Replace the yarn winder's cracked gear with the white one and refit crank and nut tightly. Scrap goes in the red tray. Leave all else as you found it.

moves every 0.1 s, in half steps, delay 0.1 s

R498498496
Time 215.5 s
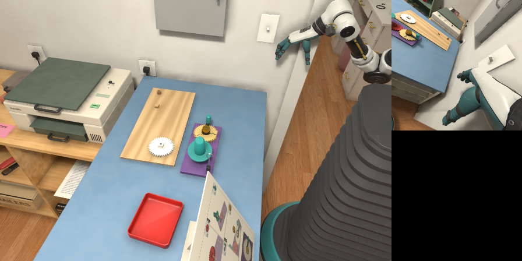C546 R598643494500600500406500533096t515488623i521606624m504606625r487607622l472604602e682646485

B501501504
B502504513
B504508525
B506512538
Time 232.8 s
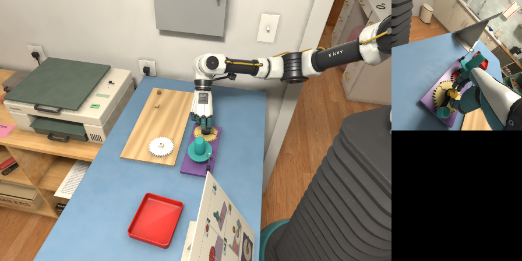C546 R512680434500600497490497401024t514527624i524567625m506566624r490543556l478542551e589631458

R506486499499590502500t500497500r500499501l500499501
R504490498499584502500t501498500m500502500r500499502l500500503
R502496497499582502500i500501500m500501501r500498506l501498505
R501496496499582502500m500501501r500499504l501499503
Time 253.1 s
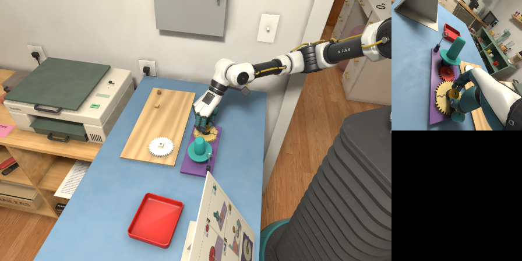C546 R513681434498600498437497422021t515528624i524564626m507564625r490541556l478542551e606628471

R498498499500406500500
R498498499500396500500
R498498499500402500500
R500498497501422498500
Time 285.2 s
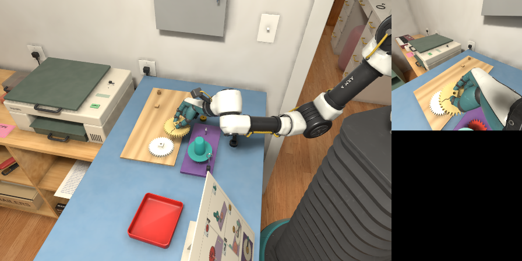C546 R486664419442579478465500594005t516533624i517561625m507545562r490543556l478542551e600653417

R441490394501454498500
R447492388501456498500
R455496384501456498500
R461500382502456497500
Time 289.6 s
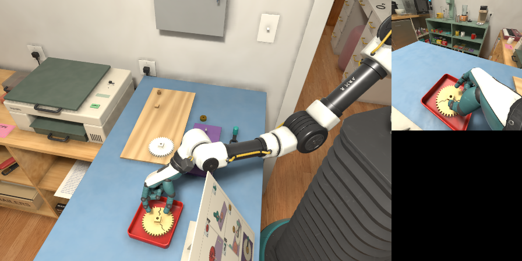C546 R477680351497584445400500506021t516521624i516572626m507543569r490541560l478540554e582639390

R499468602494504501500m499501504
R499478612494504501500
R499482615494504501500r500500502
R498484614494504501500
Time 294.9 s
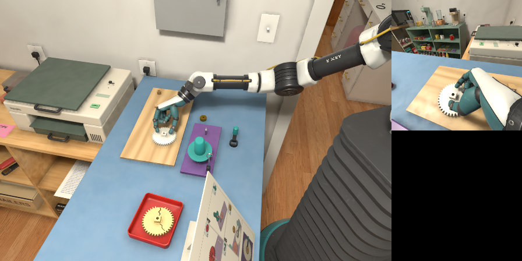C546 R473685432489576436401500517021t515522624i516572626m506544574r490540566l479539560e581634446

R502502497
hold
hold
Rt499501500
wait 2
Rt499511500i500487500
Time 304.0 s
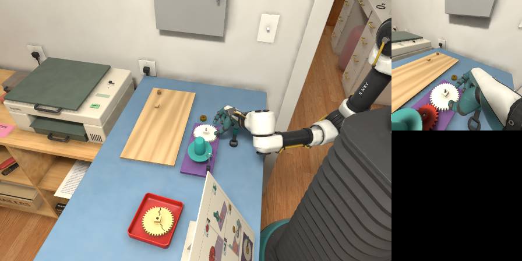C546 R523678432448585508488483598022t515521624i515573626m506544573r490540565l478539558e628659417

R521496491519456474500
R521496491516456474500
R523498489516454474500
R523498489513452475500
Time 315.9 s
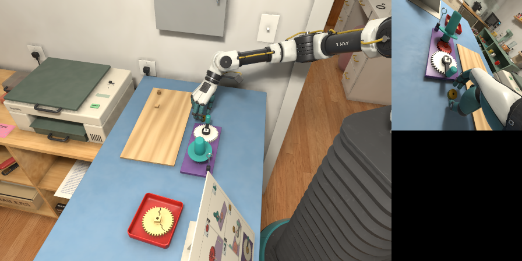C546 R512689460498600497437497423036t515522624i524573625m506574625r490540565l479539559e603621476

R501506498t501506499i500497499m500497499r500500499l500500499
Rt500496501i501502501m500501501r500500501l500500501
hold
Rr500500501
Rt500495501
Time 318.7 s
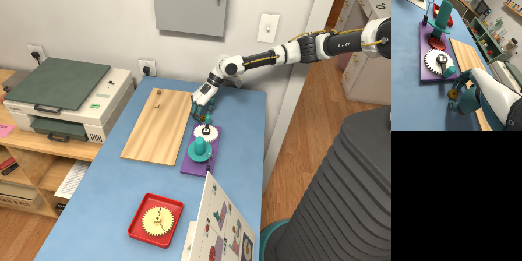C546 R511691460498600498424497435038t515520624i524573626m506573625r490540566l478539560e606621477

R501498498
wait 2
R501496498
hold
R501494498499500502500
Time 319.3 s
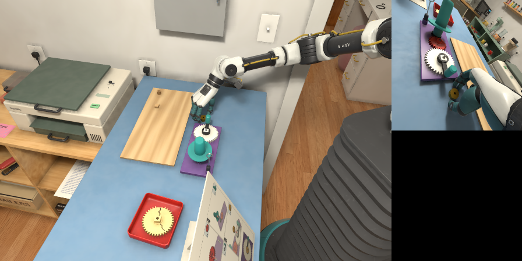C546 R511691460498600498424497435038t515520624i524573626m506573625r490540566l478539560e606622476

R501490498
R501480498
R502470497500498500500
R502464497500488500500
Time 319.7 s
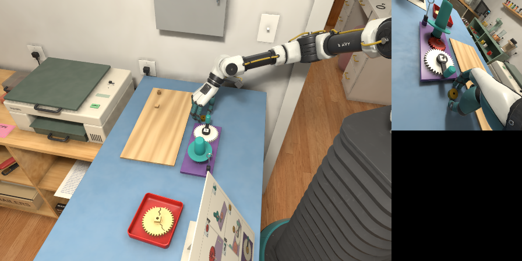C546 R511690460497600498424496435038t515521624i524573626m506573625r490540566l478539560e606621477

R501464498500478500500
R501470498500474500500
R500480497500478500500
R501490498
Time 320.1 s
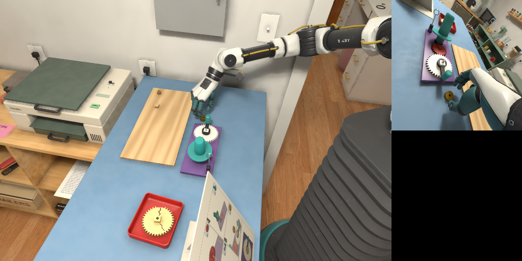C546 R511683460497600497433496426038t515521624i524573626m506573625r490540566l478539560e604616480

hold
hold
hold
hold
R502516497501498498500
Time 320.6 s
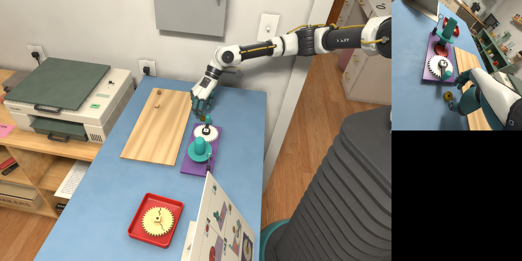C546 R511683460497600497436496423038t515521624i524573626m506573625r490540566l478539560e603616479

R502534497
R502540497
R501532498
R501518498
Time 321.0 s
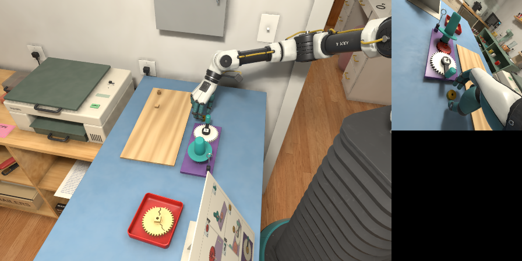C546 R511687460498600497437497422038t515521624i524573626m506573625r490540566l478539560e603621476

R501506498
hold
hold
hold
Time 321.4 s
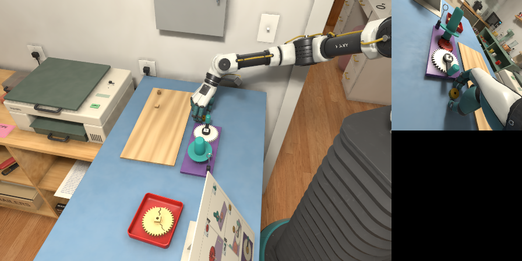C546 R511691460498600498437497422038t515521624i524573626m506573625r490540566l478539560e602623474

Rt500512500i500487500m500488500
hold
Rt500506500i499497500m500495500
Rt500504498i499499498m500500498r500500499l501500499
Rt501509497i499497498m500498498r500500497l501500497
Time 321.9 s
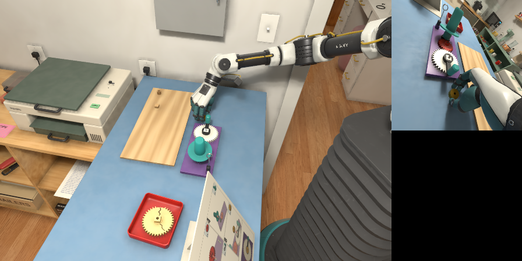C546 R511691460498600498437497422023t515527625i524565626m506565626r490540566l478539560e602623474

Rt501512496i499493498m500495497
R496488495500496500500t501511497r500500497l501500497
R490472490500490500500i499493498m500494498r500500497l501500497
R475456480500478500500
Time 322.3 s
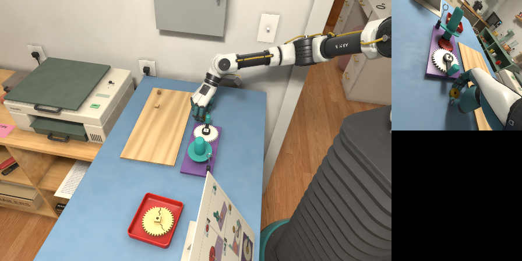C546 R511691460498600498438497422022t515529624i524565625m506565625r490540563l479539557e602623474

R462448468500464500500r500500497l500500498
R456448454500452500500r500500497l500500498
R461452448500446500500
R477460447501444498500i499494499r500501498l500501498
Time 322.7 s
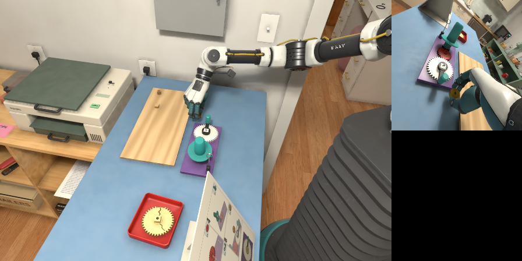C546 R505683455499600497452497412022t515528624i524565625m506565625r490540560l479539554e591625466

R493468448501446498500
R510476448500446500500
R523482450500446500500t500511497r499501499l500501499
R537486455500446500500
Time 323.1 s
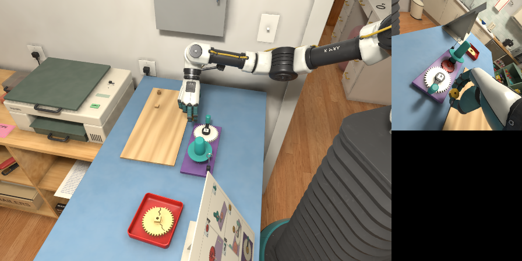C546 R501676444500600497493497400022t515528624i524565625m506565625r491541558l479540552e577624453

R550490457500446500500
R552498465500454500500r500501499l500501499
R543508474498466499500
R526510487500482497500
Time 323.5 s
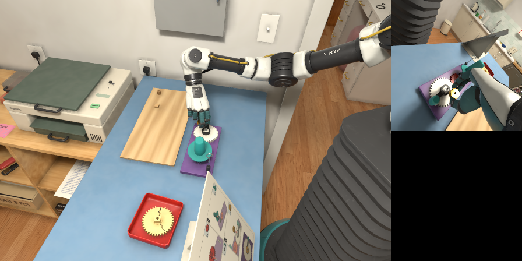C546 R509675436501600497529497404021t515528624i524565625m506565625r490542557l478541551e577627448

R513504495501492498500
hold
R504496498
hold
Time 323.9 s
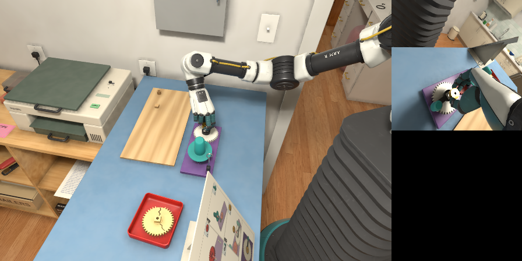C546 R513677434502600497538497407021t515528624i524565625m506565625r490542556l478542551e577629447

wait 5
R506496499
hold
hold
hold
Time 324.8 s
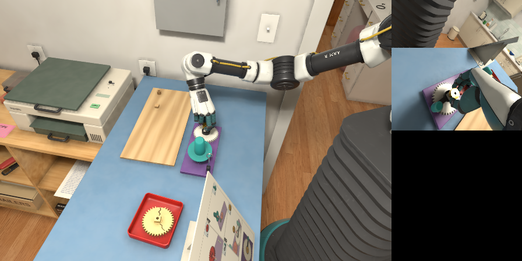C546 R513677434502600497537497407021t515528624i524565625m506565625r490542556l478542551e578629448

R501500498
R502504497
R504508498
R504508498
R503508500
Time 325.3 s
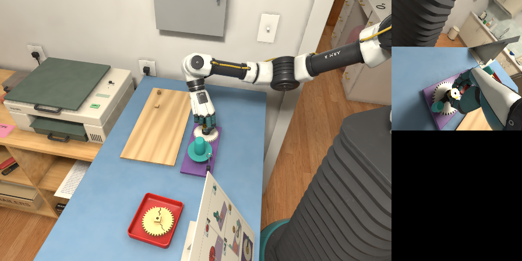C546 R513679434502600497537497407021t515528624i524565625m506565625r490542556l478542551e578629447

R501506498
hold
hold
R502496497
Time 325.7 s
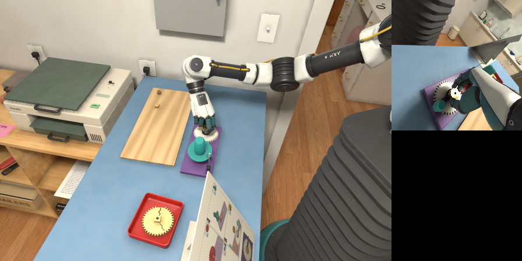C546 R513680434502600497537497407022t515528624i524565625m506565625r490542556l478542551e577630446

hold
Rt502511497r500501499
hold
hold
R501496498499516502500
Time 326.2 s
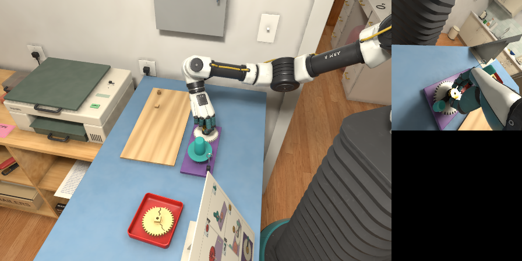C546 R513681434502600497537497407022t516528624i524565625m506564625r490543556l478542551e578630446

R501496498498534503500
R502496501499556502500t500512497m500497499
R502496501499572502500t500508499i499496499m500499500
R502496501500588500500m500498500
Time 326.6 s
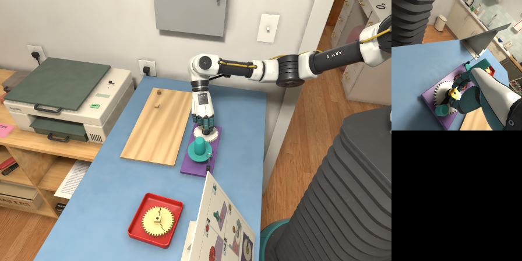C546 R513681434500600497510497401022t516528624i524565626m506565625r490543556l478542551e584631453

R503496500500598500500t500510498i499494498m500496499
R503498500499596502500t500511497i499493498m500495498
R503498500499588502500
R501498498499582502500
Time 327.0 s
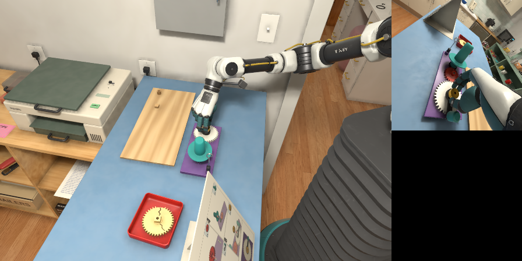C546 R513680434498600497448497414021t515529624i525565625m506565625r490543556l478542551e601628469

R502498497499582502500
R502496497499582502500t501507498i499495499m500496499
R502496497500586500500
R501498498500592500500
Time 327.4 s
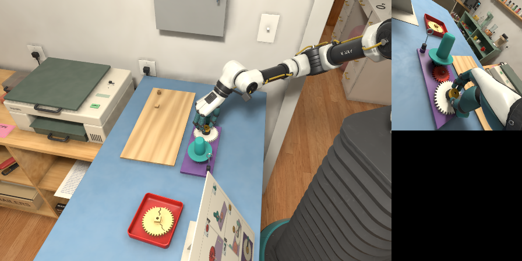C546 R513680434497600498414496449021t514529624i525565625m506566625r490543556l478542551e612630472

R501498498500598500500t502509498i498494498m499494498
R501498498501604498500t502510497i498493498
R500498497501608498500
R500498497501610498500m500495498
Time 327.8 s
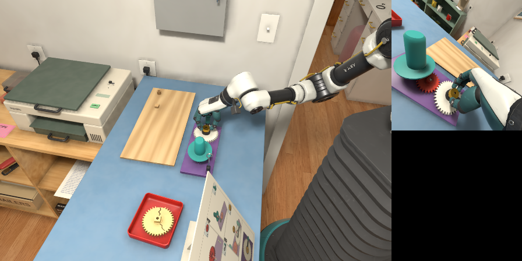C546 R513680434496600499403496523021t515529624i524565626m505565625r490543556l478542551e616647453

R502498497501604498500t501511497
R502496497501586498500
R502496497502560497500
R501496498501532498500
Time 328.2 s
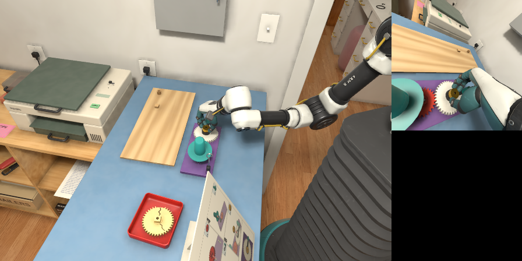C546 R513680434497600501437497577021t515529624i524565625m506565625r490543556l478542551e609655428

R503496500501512498500
hold
hold
R503496500500486500500t501507499i499496499m500497499
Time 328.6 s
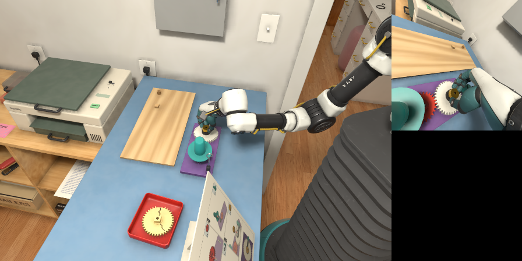C546 R513680434498600502444497583021t515529624i524565625m506565625r490543556l478542551e606654424

R503492500500468500500t500502500i500499500m500499500
R503486500500438500500t500499500i500502500m500502500
R502480501502412501500t499497500i500503500m500504500
R502478501500396503500t499497500i500504500m500504500
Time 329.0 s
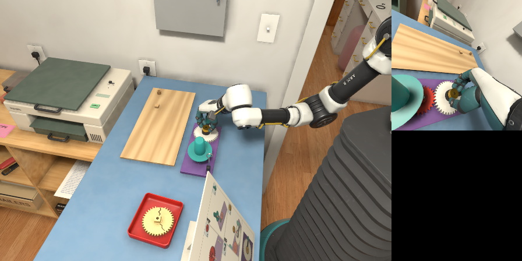C546 R513679434497600502422497563024t516527624i524566626m505566625r490543556l478542551e609654430

R503484500499392502500i500504500r500500501
R502492497500394500500t500498500m500502500r500499502l500499501
R501496498500396500500r500498506l501498505
R500496497497402500500m501501500r500499504l500498504
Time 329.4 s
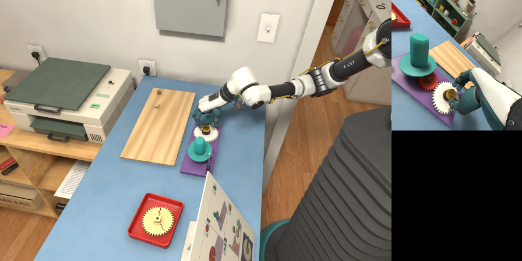C546 R514677435496600501400496495031t515524624i524571626m505570625r490542557l478541551e615644457

R500496497497410500500t500499500r500499506l501498506
R498496499497416500500r500499505l500499504
R498496499500418500500l501500504
R497494500500420500500l500500502
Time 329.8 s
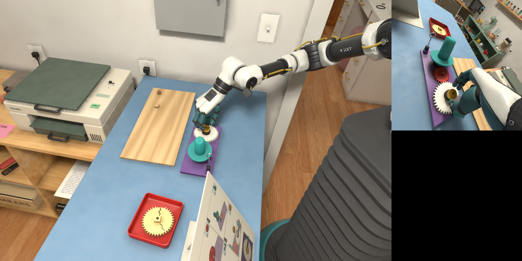C546 R514678435497600498422497438032t515524624i524571626m506570625r490541564l479539558e611627474

R497496498498418499500r500500501
R497496498498412499500
R498496496497404500500
R498498496500400500500
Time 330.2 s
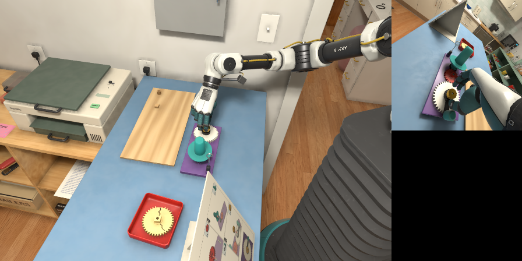C546 R513678435499600497462497408032t515523624i524571626m506570625r490540565l478539559e599627469

R499504494500402500500
R502512494501418498500
R503514495501442498500
R504508498501470498500
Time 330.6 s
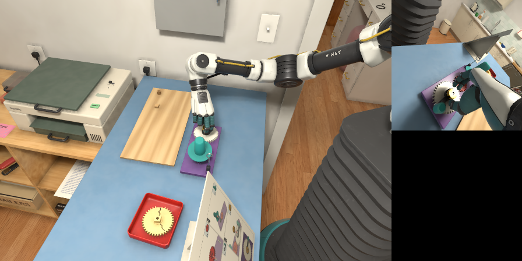C546 R512679434500600496525496403032t515523624i524571626m506570625r490540566l478539559e582630452

hold
hold
R504496498
Rt500503500i499496500m500496500
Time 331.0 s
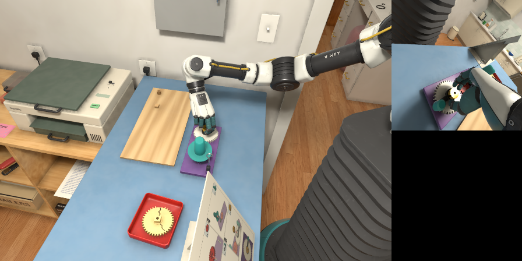C546 R513680434501600496537496407032t515523624i524571626m506570625r490540566l478539559e578629447

Rt500510500i499494500m500495500
R503496500500504500500t500504500m500495500
R503496500500506500500t500499500i500494500m500495500
R504498498500508500500i500499500m500495500
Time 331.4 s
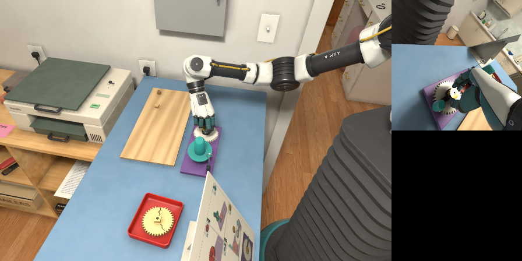C546 R513680434501600496536496407024t515527625i524567626m506566626r490540566l478539559e578629447

R503498500502510501500t501506499i500497499m500498499
R503496500502514501500t501513497i499496498m500498498r500500498l501501498
R503496502500528500500t501515497i499494498m500498498r500500497
R503496500500546500500t502512497m500496498l501501497
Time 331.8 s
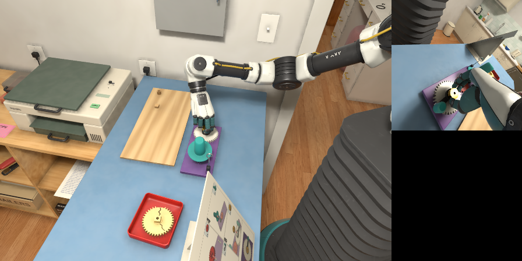C546 R513681434501600497528497404022t514528624i524566625m507565625r490540565l479539558e580630449

R504498501500574500500r500500497
R504496501500594500500t503512497i499492498m499494498r500500497l500500498
R506496499499598502500l500500498
R506496499499594502500r500500497l500500498
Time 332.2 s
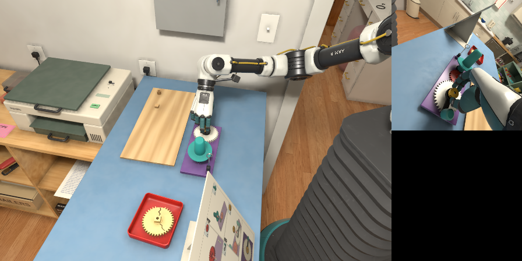C546 R513681435500600497475497403021t514529624i524566626m506565625r490540561l479540555e593630462

R504498498499586502500l500501498
R504498498499584502500
R503498495499582502500r500501498l500501498
R503496495499580502500
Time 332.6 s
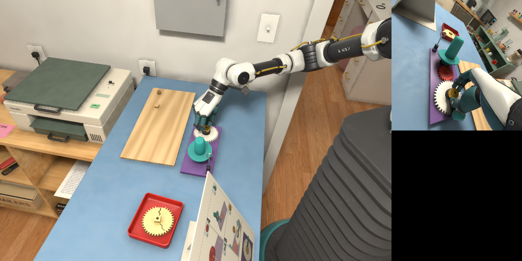C546 R513681435498600498430497429021t514529624i524566626m506565625r490540559l479541553e607628472

R502496497500586500500
R502498497500590500500t504512497r499501499l500501499
R501498496502600501500
R501498496503608500500
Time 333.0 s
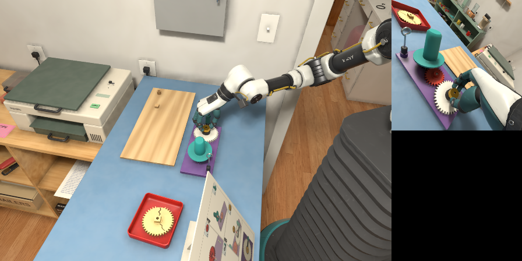C546 R513681435496600498401496488021t514529624i524566626m506565625r490542557l478542552e615638465

R501498496501614498500t504512497r500501499
R501498496501618498500
R501498496501606498500
R499498494503582500500
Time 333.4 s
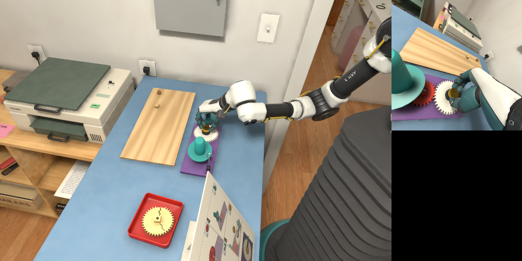C546 R514681434496600500421497561021t515529624i524566626m506564625r490542556l478542551e613653437

R501496496503554500500
hold
R500496497501508498500
hold
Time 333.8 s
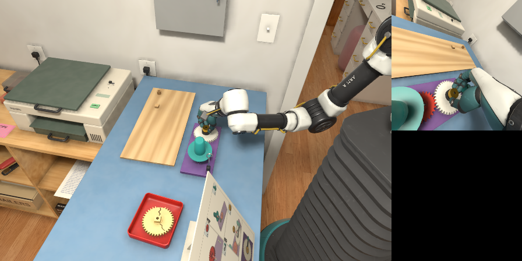C546 R514681434497600502444496583021t515529624i524566625m506564625r490543556l478542551e606655424

hold
R501496498501486498500t502510498i499494499m500496499
R501492498501468498500t501503499i500498499m500499499
R501486498500438500500t500499500i500501500m500501500
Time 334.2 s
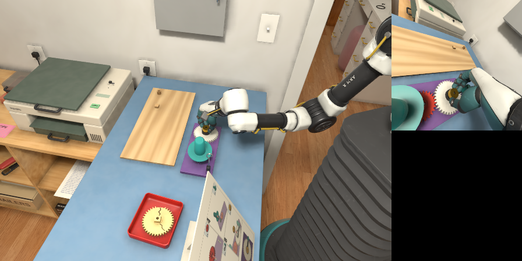C546 R514680434498600502439497579022t516529624i524566626m506564625r490543556l478542551e606655424

R500480500500410500500t499497500i500503500m500504500
R502480501502396501500t500496500i500505500m500505500
R503486500500392500500t500496500i500504500
R503492500499394502500t500497500r500498503l500500503
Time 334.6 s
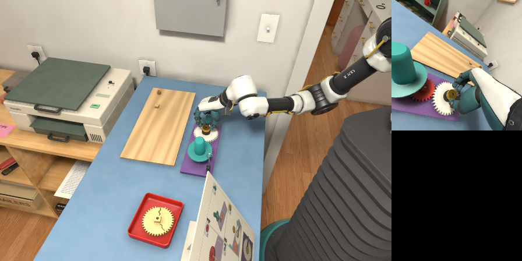C546 R513678434497600502405496530029t515525624i524570626m506568625r490543556l478542551e613651443

R501494498497398500500r500498506l501498505
R501496498498404499500m501501500r500499504l501497504
R498496499500412500500r500500503l501498504
R498498499500416500500r500500502l500500502
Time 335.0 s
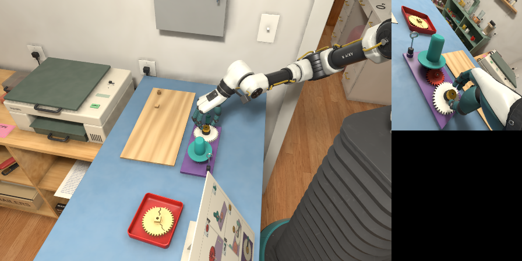C546 R514677434497600499407497462032t515523624i524571626m506570625r490541561l479540556e614634469

R497498500498420499500l500500502
R499498502498420499500r500500502l500500502
R499496502500416500500r500500502
R498496499500412500500r500500502
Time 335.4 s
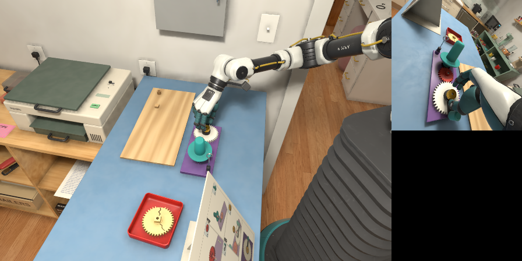C546 R513677435498600498436497423033t515523624i524571626m507571625r490541563l479540558e606625474

R498498496498406499500r500500502
R498502496498398499500
R501506496500400500500
R502512494501416498500
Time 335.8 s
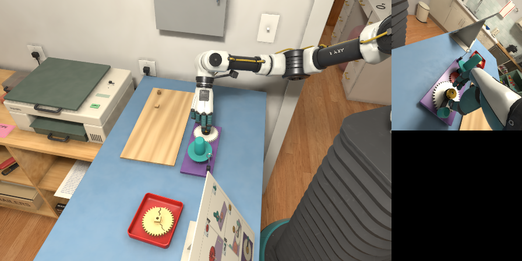C546 R513678435499600496494496400033t515523624i524571626m507571625r490541566l479540559e590629461

R503514495501442498500l500499501
R505506496501470498500
R506500499
hold
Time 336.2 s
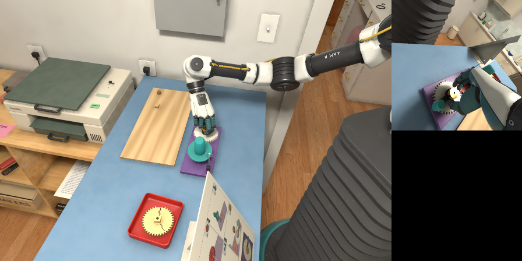C546 R512681434500600496537496407033t515523624i524571626m507571625r490541566l478539560e578630447

hold
R503496500501502498500t500504500i500496500m500497500
R501496498501504498500t500505500i500494500m500490500
R503496500500506500500t500505500
